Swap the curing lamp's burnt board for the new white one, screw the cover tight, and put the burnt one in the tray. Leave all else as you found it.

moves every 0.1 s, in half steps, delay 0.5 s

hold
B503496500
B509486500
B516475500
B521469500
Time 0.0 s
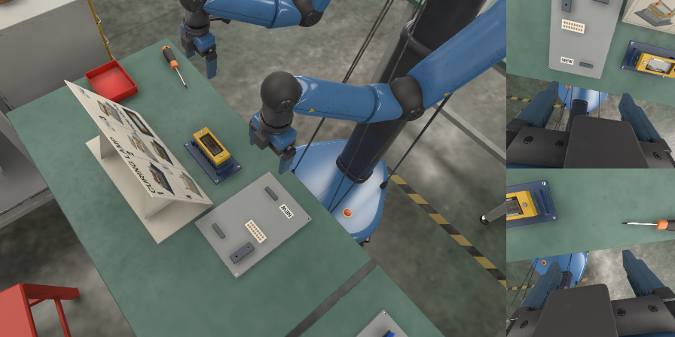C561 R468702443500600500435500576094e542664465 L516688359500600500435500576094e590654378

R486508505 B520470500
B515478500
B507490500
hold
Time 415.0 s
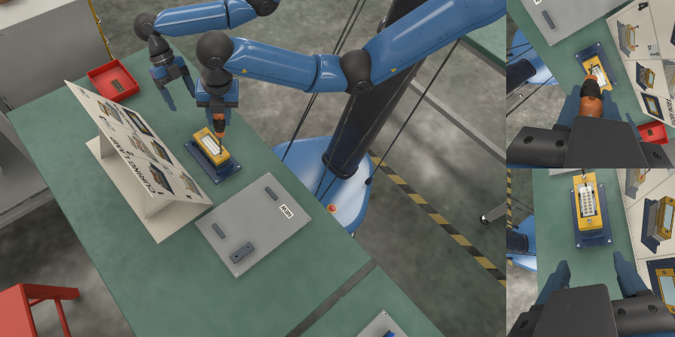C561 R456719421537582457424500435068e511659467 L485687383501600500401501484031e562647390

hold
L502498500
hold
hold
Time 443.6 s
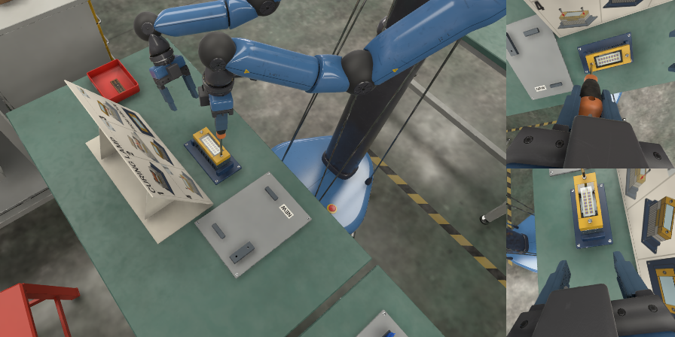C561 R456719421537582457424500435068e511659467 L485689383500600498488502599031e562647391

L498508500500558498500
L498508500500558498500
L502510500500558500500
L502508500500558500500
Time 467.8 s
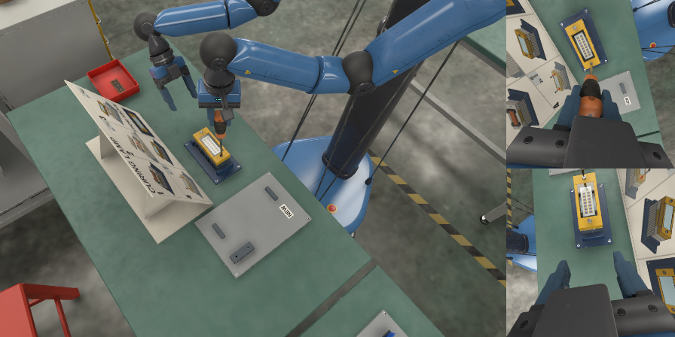C561 R456719421537582457424500435068e511659467 L485688383499600500598501521031e563648390

L500498500500416500500
L500498500500416500500
L500498500500416500500
L500500502500418500500
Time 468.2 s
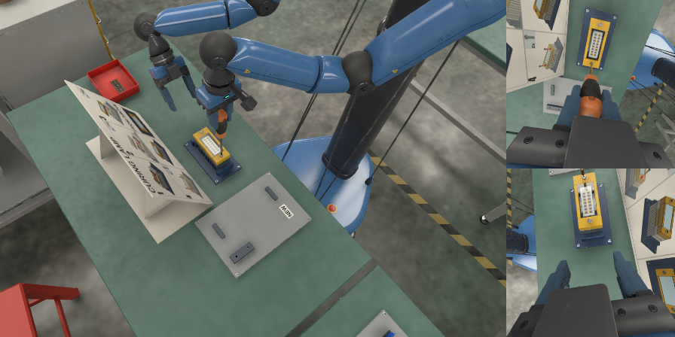C561 R456719421537582457424500435068e511659467 L485688383499600499566501575031e563648390

L500500502500416500500
L500498500500416500500
L504498500500418502500
L504500500500416502500
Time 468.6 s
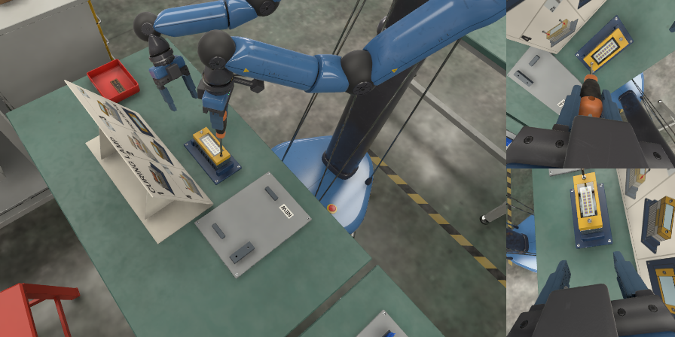C561 R456719421537582457424500435068e511659467 L485688383500600499507501600031e562647390

L502500498502416500500
L500498498502436500500
L500498502500470500500
L500498502
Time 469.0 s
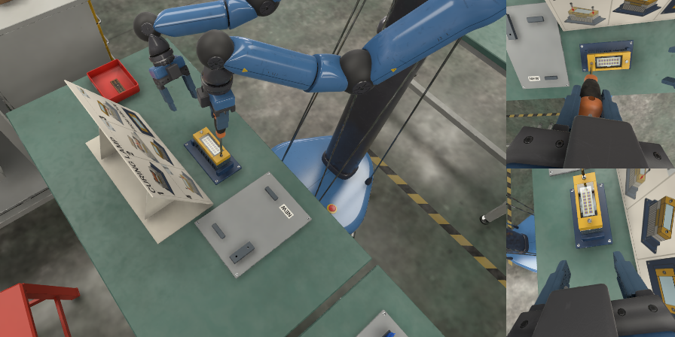C561 R456719421537582457424500435068e511659467 L485688383501600499446501584031e562647390

hold
hold
L500500500500500500500
hold
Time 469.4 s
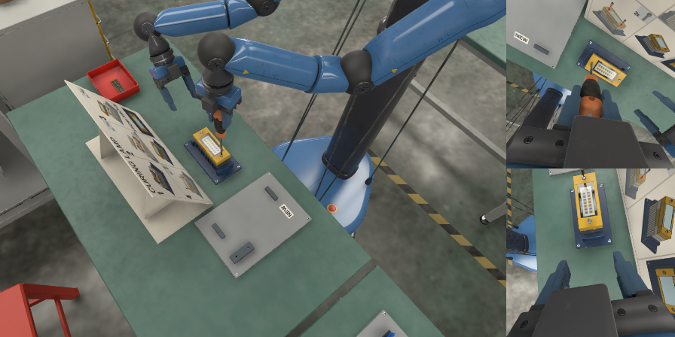C561 R456719421537582457424500435068e511659467 L485688383501600500411501546031e562647390

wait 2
L502500500
L502502500
L500504500
L500506500
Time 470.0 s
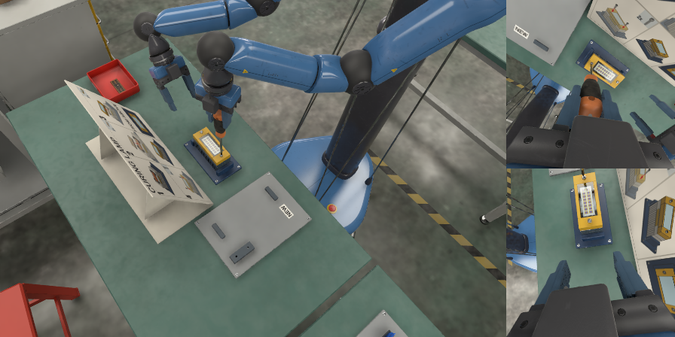C561 R456719421537582457424500435068e511659467 L485688383501600500411501545031e562647390

L500504502
L500504500
L500506500
hold
L502504500
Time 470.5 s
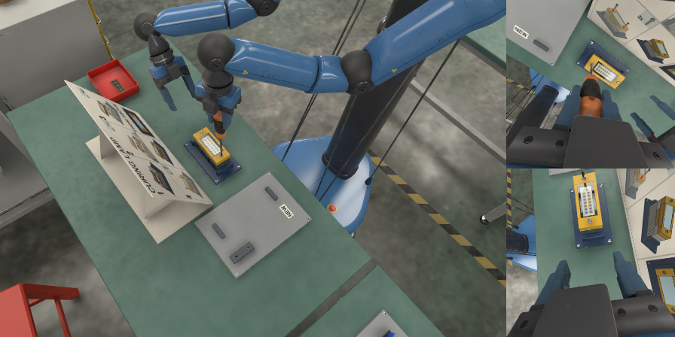C561 R456719421537582457424500435068e511659467 L485689383501600500411501545031e562647390

hold
L500506500
hold
hold
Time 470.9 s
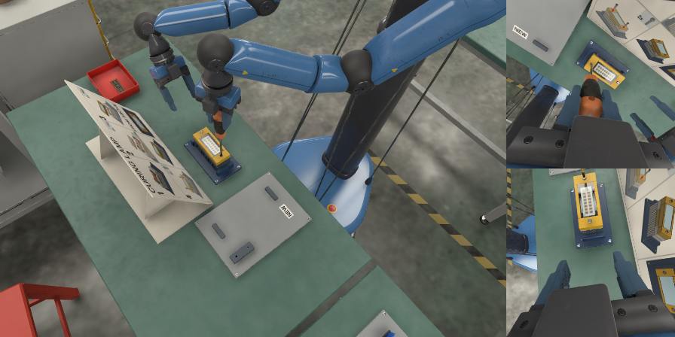C561 R456719421537582457424500435068e511659467 L485689383501600500411501545031e562647390

hold
L502508500
L502508500500504500500
L502510500500522500500
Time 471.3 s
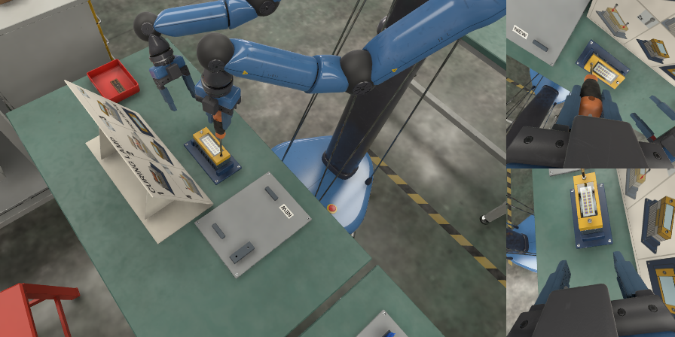C561 R456719421537582457424500435068e511659467 L485689383501600500411501545031e562647390

L502510500500542500500
L502508500500550500500
L502508500500552500500
L498508500500552498500
L498508500500554498500
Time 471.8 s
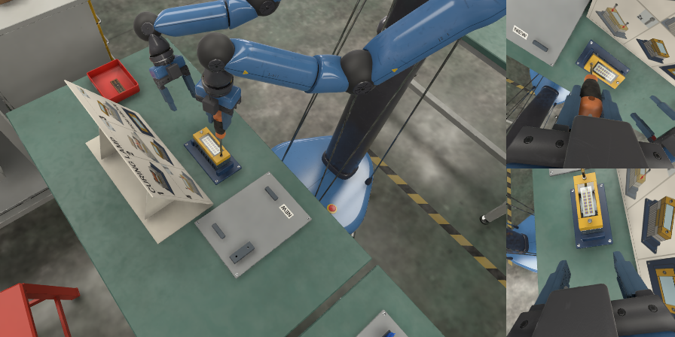C561 R456719421537582457424500435068e511659467 L485689383501600500412501548031e562647390

L502508500500554500500
L502508500500552500500
L502508500500552500500
L502508500500554500500
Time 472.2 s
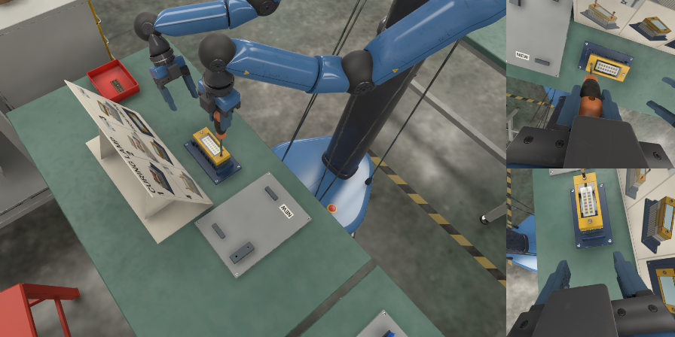C561 R456719421537582457424500435068e511659467 L485689383500600499436501577031e562647390

L502508500500554500500
L498508500500552498500
L498508500500552498500
L502508498502554500500
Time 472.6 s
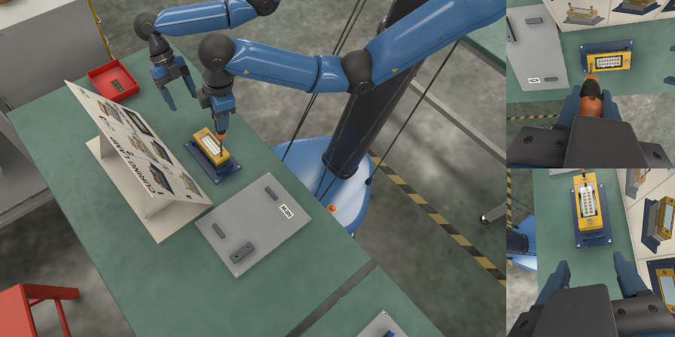C561 R456719421537582457424500435068e511659467 L485689383500600499471501596031e563648390

L502508498502554500500
L502510500500552500500
L502508500500552500500
L502508500500554500500
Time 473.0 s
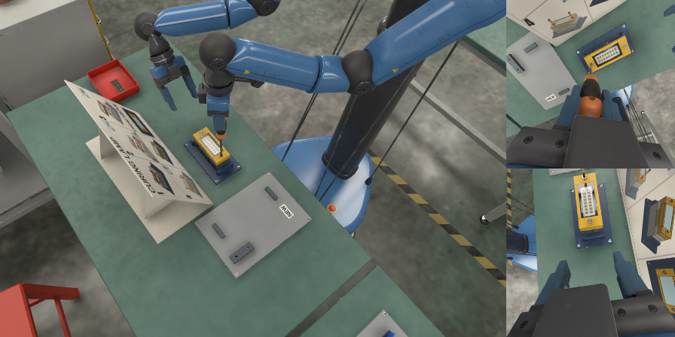C561 R456719421537582457424500435068e511659467 L485689383500600498511502599031e562647391

L502508500500554500500
L498508500500552498500
L498508500500552498500
L502508500500554500500
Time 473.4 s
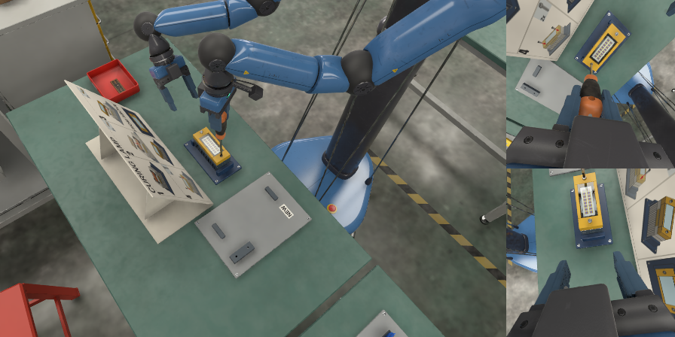C561 R456719421537582457424500435068e511659467 L485689383499600499549501587031e563648390

L502508500500554500500
L502510500500552500500
L502508500500552500500
L502508500500552500500
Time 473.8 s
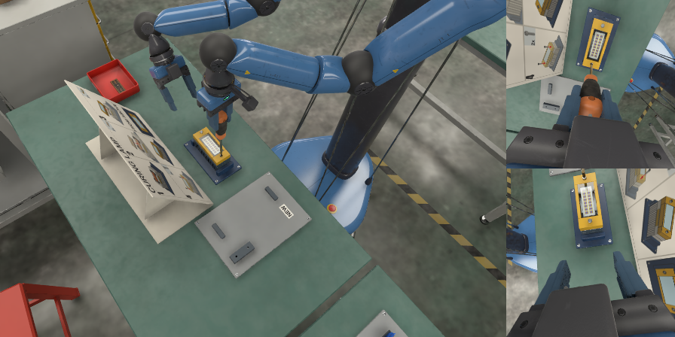C561 R456719421537582457424500435068e511659467 L485689383500600499579501561031e563648390

L502508500500554500500
L502508500500554500500
L498508500500552498500
L498508500500552498500
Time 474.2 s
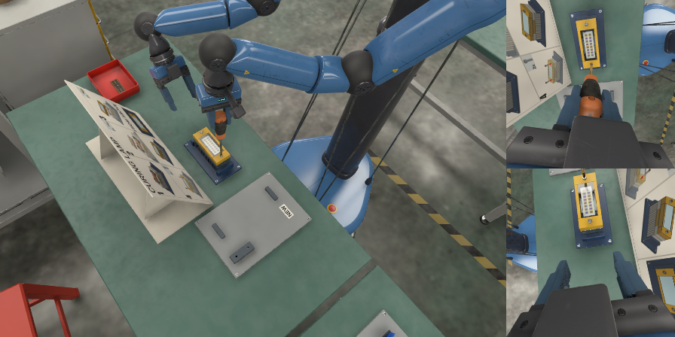C561 R456719421537582457424500435068e511659467 L485689383499600499597501526031e563648390

L502508498502554500500
L502508498502550500500
L500500498
L502498500500502500500
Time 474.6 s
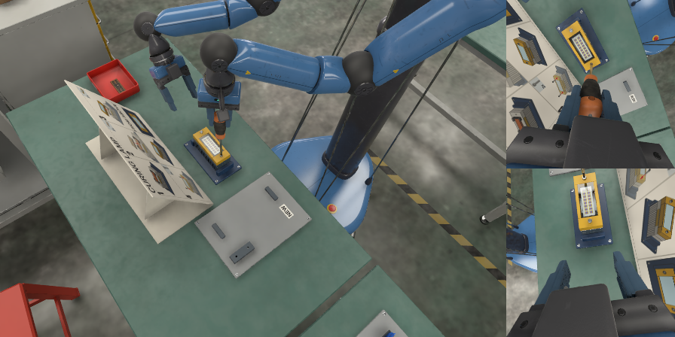C561 R456719421537582457424500435068e511659467 L485689383498600499599501486031e563648390

L502496500500494500500
L502496500500492500500
L502494500
hold
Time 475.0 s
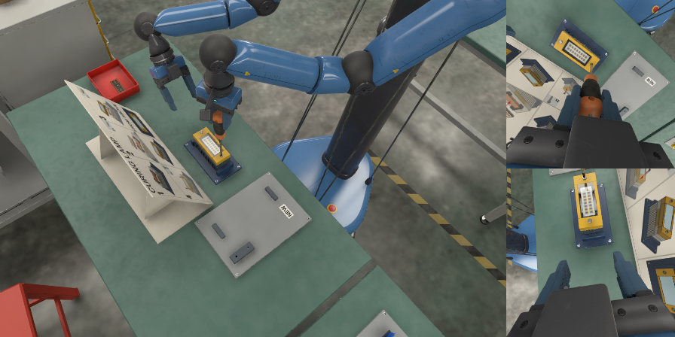C561 R456719421537582457424500435068e511659467 L485689383499600500587501452031e563648390

L500494500
L500494500
hold
hold
